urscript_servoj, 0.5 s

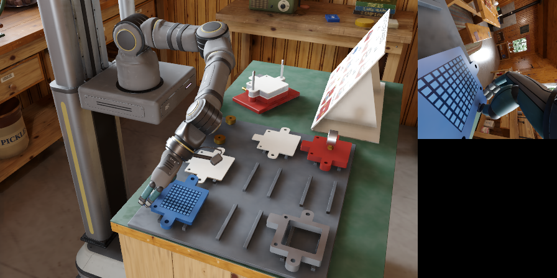R joints -3 84 -77 83 38 47 27, 335 -430 42, -46 -7 -88, -3 -99 9, 21, tips 10 23 104, 16 56 105, 4 56 106. Torso joints 582. Base. Camera 720 -1025 657, -32 77 -55, 93 38 -1
servoj([-0.0551, 1.4655, -1.3478, 1.4546, 0.6598, 0.8155, 0.4790])
rq_move(190)
set_thumb([0.010, 0.023, 0.104])
set_index([0.016, 0.056, 0.105])
set_middle([0.004, 0.056, 0.106])
set_torso([0.582])
set_base([0.000, 0.000, 0.0000])

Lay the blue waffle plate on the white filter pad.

servoj([-0.0530, 1.4617, -1.3468, 1.4532, 0.6611, 0.8170, 0.4766])
rq_move(246)
set_thumb([0.013, 0.031, 0.104])
set_index([0.018, 0.051, 0.105])
set_middle([0.004, 0.048, 0.105])
